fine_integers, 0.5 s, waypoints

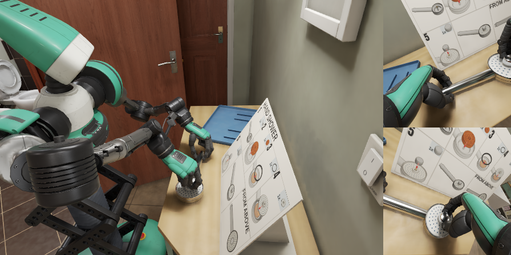R 434 -68 47, 0 0 -100, 96 -28 0, 17, tips 11 29 124, 24 63 126, 7 60 124, -11 43 56, -22 42 51. L 452 108 18, -3 -34 -94, -100 9 0, 19, tips 14 -30 125, 24 -63 125, 7 -64 125, -10 -43 56, -22 -42 51. Base. Camera 558 -614 611, -15 83 -53, 99 13 -8
43446,-6798,4721,25077,18855,35,1744,1091,2916,12358,2376,6277,12582,698,6044,12435,-1050,4317,5568,-2194,4197,5076,45246,10820,1809,19362,-21114,3444,1885,1445,-2955,12457,2381,-6290,12518,675,-6391,12502,-1023,-4312,5565,-2178,-4184,5074,0,0,0

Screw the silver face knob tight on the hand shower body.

43492,-6847,4828,24279,19871,39,2509,985,2479,12394,2413,6584,12613,693,6505,12468,-1074,4352,5543,-2152,4192,5074,45212,10746,1785,19306,-21155,3410,455,1809,-4627,11963,2158,-5120,12171,640,-5904,12321,-1066,-4247,5587,-2093,-4047,5203,-7,-1,1
